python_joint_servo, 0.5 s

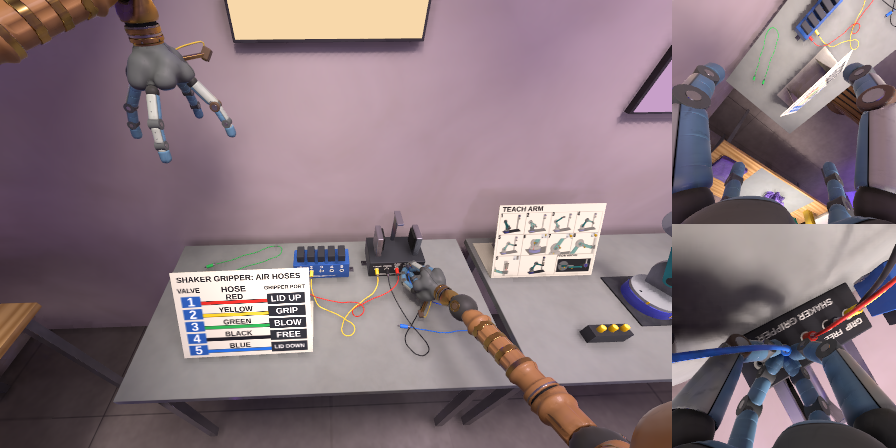R joints 81 35 -103 81 66 -12 -45, 783 -317 58, 84 32 -43, 32 35 88, 5, tips 0 -16 177, 13 7 175, -1 8 173, -8 -4 173. L joints 46 106 -78 76 -77 105 -57, 764 335 658, 0 0 -100, 0 -100 0, 195, tips 0 110 179, 110 0 179, 0 -110 179, -110 0 179. Torso joints 516. Base. Camera 118 -3 964, 72 -3 -69, -4 -100 0
right.servo_j([1.413, 0.614, -1.799, 1.408, 1.149, -0.210, -0.790])
right.gripper.move(0.005)
right.move_thumb(0.000, -0.016, 0.177)
right.move_index(0.013, 0.007, 0.175)
right.move_middle(-0.001, 0.008, 0.173)
right.move_ring(-0.008, -0.004, 0.173)
left.servo_j([0.801, 1.855, -1.364, 1.324, -1.338, 1.832, -0.987])
left.gripper.move(0.195)
left.move_thumb(0.000, 0.110, 0.179)
left.move_index(0.110, 0.000, 0.179)
left.move_middle(0.000, -0.110, 0.179)
left.move_ring(-0.110, 0.000, 0.179)
torso.move(0.516)
base.move(0.000, 0.000, 0.000)

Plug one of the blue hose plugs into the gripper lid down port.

right.servo_j([1.389, 0.619, -1.786, 1.394, 1.158, -0.205, -0.790])
right.gripper.move(0.000)
right.move_thumb(0.000, 0.008, 0.161)
right.move_index(-0.019, -0.001, 0.151)
right.move_middle(0.000, -0.019, 0.151)
right.move_ring(0.019, 0.000, 0.151)
left.servo_j([0.799, 1.854, -1.366, 1.320, -1.339, 1.832, -0.989])
